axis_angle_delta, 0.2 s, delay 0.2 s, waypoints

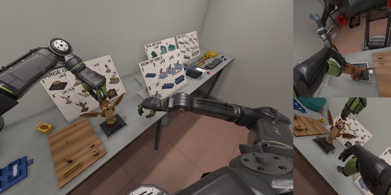R 431 -153 103, 24 21 -95, 73 61 32, 20, tips 15 29 125, 24 65 125, 6 65 125, -10 40 66, -22 39 59. L 499 38 226, 1 -2 -100, 67 75 -1, 4, tips 15 -38 124, 24 -55 125, 6 -58 125, -10 -43 56, -22 -41 51. Base. Camera 100 -32 552, 68 -27 -68, -37 -93 0

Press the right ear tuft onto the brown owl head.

right position: 0.0 -0.1 0.0; gripper: 2.0; thumb: 0.0 0.1 0.0; index: 0.0 0.0 0.0; middle: 0.0 0.0 0.0; ring: 0.0 0.0 0.0; little: 0.0 0.0 0.0
left position: -0.1 0.2 -0.3; rotation: -0.64 -0.68 0.37 1.3; gripper: 0.0; thumb: 0.1 -1.1 -0.4; index: -0.1 0.4 -0.1; middle: 0.0 0.7 -0.3; ring: 0.0 0.0 0.0; little: 0.0 0.0 0.1
base: 0.0 0.0 0.0
